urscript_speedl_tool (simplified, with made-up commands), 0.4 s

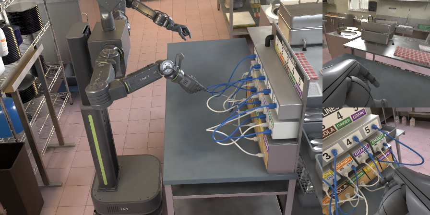R 94 861 1462, 48 56 67, 59 36 -72, 45, tips 13 0 104, 13 78 106, 6 37 62, -8 33 55, -18 33 50. L 77 935 2154, 44 71 -55, -78 -1 -62, 15, tips 13 -20 104, 13 -59 105, 5 -36 63, -8 -34 55, -18 -33 50. Base. Camera 1178, -5 55 83, 100 9 0

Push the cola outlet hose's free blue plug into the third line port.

right: speedl(in_tool([-0.064, -0.041, -0.050, -0.17, -0.23, -0.53]), a=5)
right: rq_move(80)
right: set_thumb([0.000, -0.015, -0.001])
right: set_index([0.000, 0.013, -0.002])
right: set_middle([0.000, 0.000, 0.000])
right: set_ring([0.000, 0.000, 0.000])
right: set_little([0.000, 0.000, 0.000])
left: speedl(in_tool([0.000, 0.000, 0.000, 0.00, 0.00, 0.00]), a=5)
left: rq_move(210)
left: set_thumb([0.000, 0.000, 0.000])
left: set_index([0.000, 0.000, 0.000])
left: set_middle([0.000, 0.000, 0.000])
left: set_ring([0.000, 0.000, 0.000])
left: set_little([0.000, 0.000, 0.000])
set_base([0.000, 0.000, 0.000])
